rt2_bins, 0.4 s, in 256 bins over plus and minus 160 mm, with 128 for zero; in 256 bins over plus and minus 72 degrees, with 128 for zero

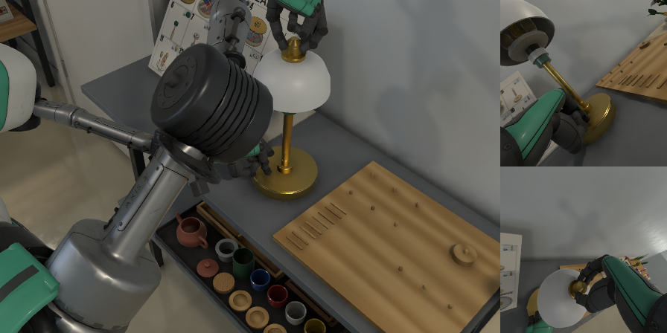R 612 -115 311, 2 -1 -100, 65 -76 2, 18, tips 15 30 124, 24 64 125, 6 63 125, -10 42 57, -22 41 52. L 574 -94 22, 46 -24 -86, -76 40 -52, 0, tips 21 -44 80, 17 -51 125, 6 -44 75, -10 -40 66, -23 -39 60. Base. Camera -13 -540 770, 55 45 -71, 64 -77 1

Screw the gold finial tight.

0 129 128 128 128 128 103 245 127 124 129 129 130 129 128 130 129 128 129 127 128 128 128 128 128 128 128 128 128 255 128 128 128 128 128 128 128 128 128 128 128 128 128 128 128 128 128 128
